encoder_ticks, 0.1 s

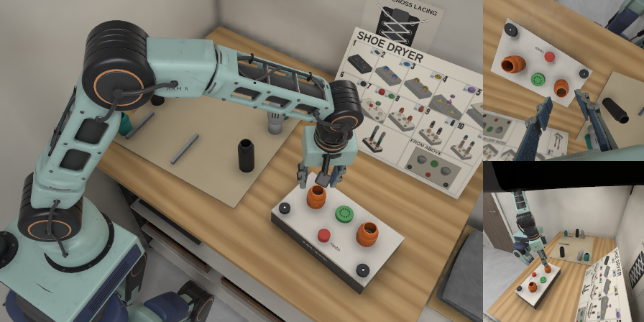R joints 49 29 -2 90 11 60 -87, 405 -384 962, 13 8 -99, -53 85 0, 55. Torso joints 305. Base. Camera -115 -529 1746, 49 33 -81, 52 -86 -4
2602,2380,2027,3067,2169,2736,1054,55,305,0,0,2048

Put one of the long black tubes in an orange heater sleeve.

2538,2335,2029,3139,2146,2708,1125,55,305,0,0,2048
